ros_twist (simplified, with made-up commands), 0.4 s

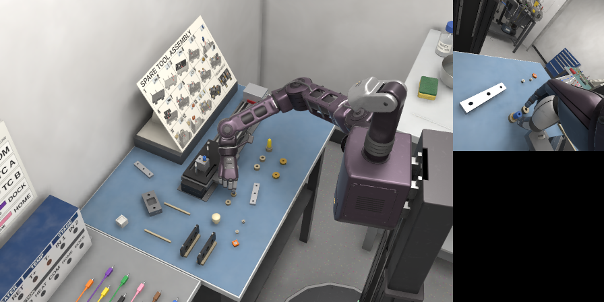R 445 -176 899, -2 5 -100, -25 97 5, 11, tips 12 23 105, 13 57 106, 5 37 62, -8 34 55, -18 33 50. Base. Camera 199 943 2391, 15 -64 -75, -98 -21 -2

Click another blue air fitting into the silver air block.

twist: {linear: {x: -0.002, y: -0.001, z: -0.038}, angular: {x: 0.00, y: 0.00, z: 0.00}}
gripper: {position: 0.011}
thumb: {thumb_x: 0.000, thumb_y: 0.000, thumb_z: 0.000}
index: {index_x: 0.000, index_y: 0.000, index_z: 0.000}
middle: {middle_x: 0.000, middle_y: 0.000, middle_z: 0.000}
ring: {ring_x: 0.000, ring_y: 0.000, ring_z: 0.000}
little: {little_x: 0.000, little_y: 0.000, little_z: 0.000}
cmd_vel: {linear: {x: 0.000, y: 0.000}, angular: {z: 0.000}}
